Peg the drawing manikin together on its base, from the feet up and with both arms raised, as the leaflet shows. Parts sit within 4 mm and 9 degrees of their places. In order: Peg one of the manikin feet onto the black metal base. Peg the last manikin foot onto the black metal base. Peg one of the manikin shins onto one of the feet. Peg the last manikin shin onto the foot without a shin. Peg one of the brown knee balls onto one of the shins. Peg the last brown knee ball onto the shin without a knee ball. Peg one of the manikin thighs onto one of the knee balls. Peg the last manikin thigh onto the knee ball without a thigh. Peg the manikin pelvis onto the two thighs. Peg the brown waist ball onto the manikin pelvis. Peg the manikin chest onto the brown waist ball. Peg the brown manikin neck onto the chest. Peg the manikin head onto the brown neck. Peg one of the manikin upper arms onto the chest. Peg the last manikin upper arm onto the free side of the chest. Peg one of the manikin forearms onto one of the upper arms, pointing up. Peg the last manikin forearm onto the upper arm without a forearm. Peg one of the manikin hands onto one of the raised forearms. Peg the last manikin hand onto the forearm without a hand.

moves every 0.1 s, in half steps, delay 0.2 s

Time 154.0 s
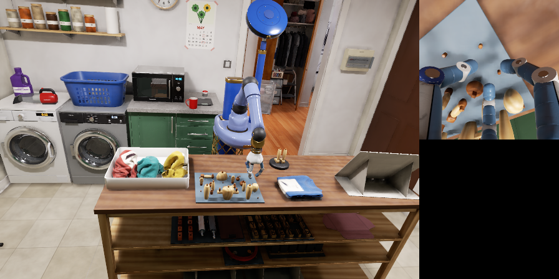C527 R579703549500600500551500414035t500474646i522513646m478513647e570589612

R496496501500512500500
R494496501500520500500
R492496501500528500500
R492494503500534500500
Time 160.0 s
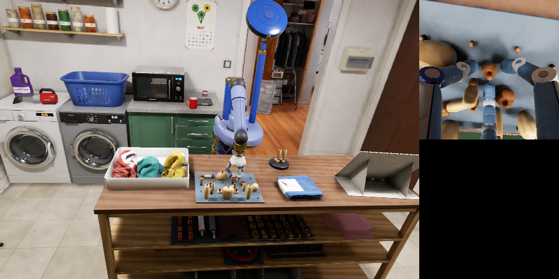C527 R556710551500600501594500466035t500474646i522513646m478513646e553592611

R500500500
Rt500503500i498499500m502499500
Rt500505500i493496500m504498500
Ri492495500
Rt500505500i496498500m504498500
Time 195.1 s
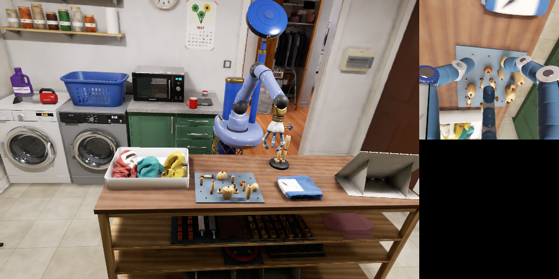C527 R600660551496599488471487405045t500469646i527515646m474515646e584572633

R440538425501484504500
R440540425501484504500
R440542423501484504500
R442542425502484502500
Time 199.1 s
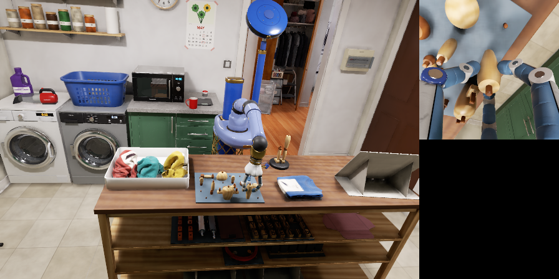C527 R568699511493599493501493400027t500478646i519510646m482510645e572619595

R500462500
R500462502
R500468502
R500482502
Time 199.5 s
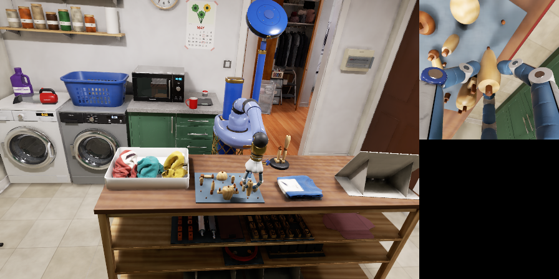C527 R568693511493599493501493400027t500478646i519510646m482510645e572617596

hold
R500498500
hold
R500498500
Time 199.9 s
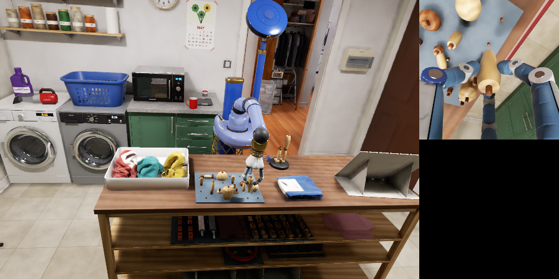C527 R568688511493599493501493400027t500478646i519510646m482510645e572615596

R500486502
R501472504
R507462511500496500500
R515462520500492500500
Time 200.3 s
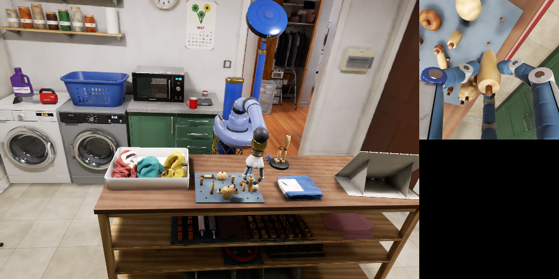C527 R568687511493599493501493400027t500478646i519510646m482510645e572615597

R526470534502486500500
R534476547502478500500
R542478558502470500500
R545476569504466499500m506495498
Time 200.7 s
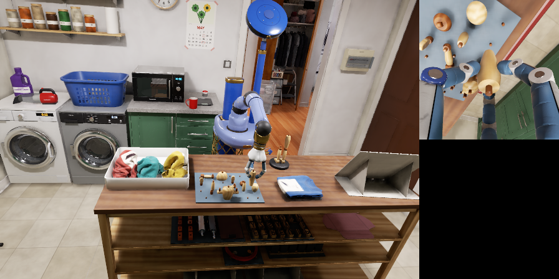C527 R571680516493599493507493400027t500478646i519510646m482510645e573605601

R546476571504466499500
R549476570504466501500
R549476570504466501500
R549478568502466500500
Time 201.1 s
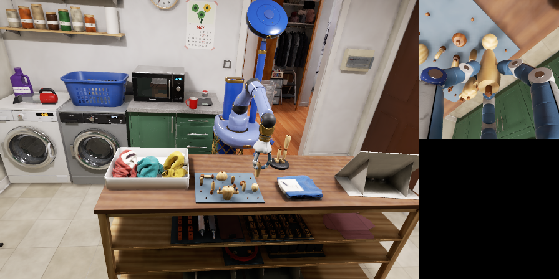C527 R581675530495600492531494405027t500478646i518510646m481510646e576589612

R549478568502464498500
R549478568504464499500
R547476569504466501500
R545476569502466500500
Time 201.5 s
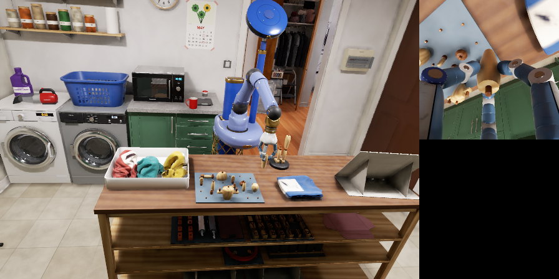C527 R592670545497600492555495417027t500478646i518510646m481510646e577578624

R545478571502466500500i493496497m508496497
R545478571502466500500
R545478569502466498500
R547478567502466498500
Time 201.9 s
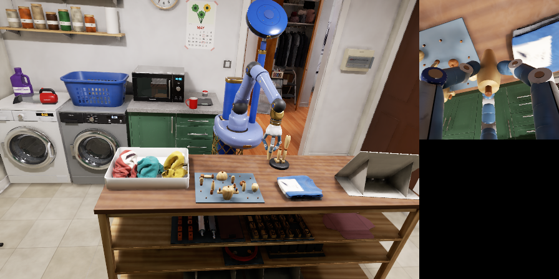C527 R603665561498600492575496435027t500478646i518510646m481510646e578570636

R549478568502466500500
R549478568502466500500
R547478567502466500500
R545476567500466500500
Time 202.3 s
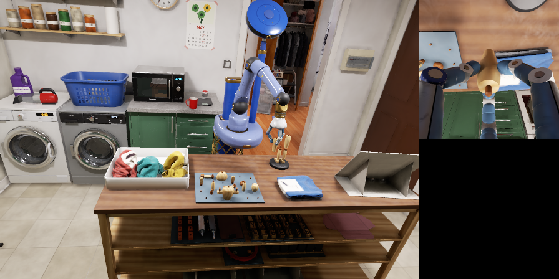C527 R613660576501600492590496457027t500478646i519510646m481510646e578565647

R545478567500466500500
R541482564500468500500
R537492554500472500500
R530504545502478500500
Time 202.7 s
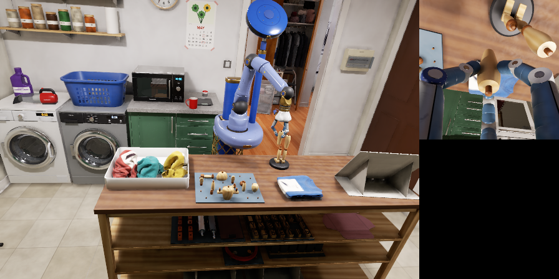C527 R624655591502600492598496482027t500478646i519510646m481510646e578562658

R520526529502486498500
R510542514500492498500
R505538505
R502526502
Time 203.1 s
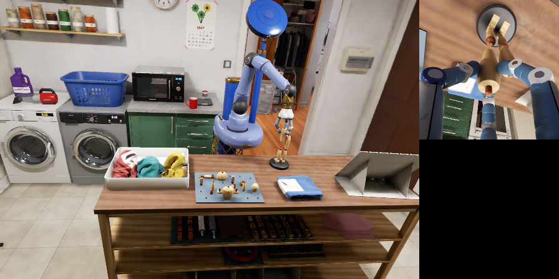C527 R631657601504600492600496499027t500478646i519510646m481510646e578561661

R500514502
hold
hold
R498500498
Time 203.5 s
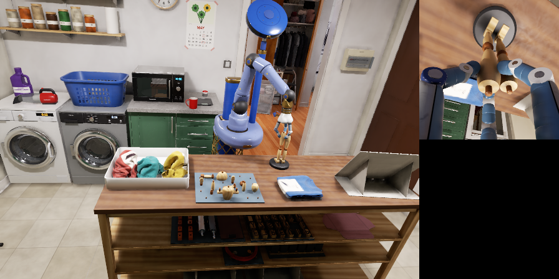C527 R631663602504600492600496501027t500478646i519510646m481510646e579562659

R496502497
hold
hold
R500502500
R500506498
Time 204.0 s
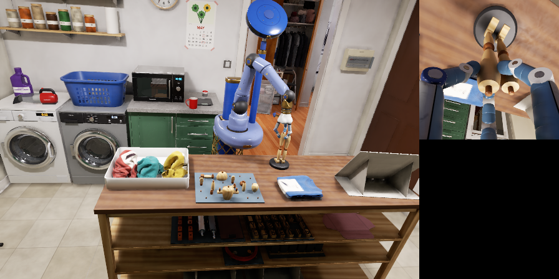C527 R631664601504600492600496501027t500478646i519510646m481510646e579562659

R500510500
R500512500
hold
hold
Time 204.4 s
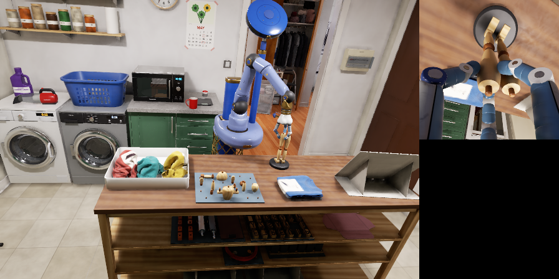C527 R631665601504600492600496501027t500478646i519510646m481510646e580562658

hold
hold
R500506500
R500510500t500505498i495497498m506497497
R500508498t500502499i498499499m502499499
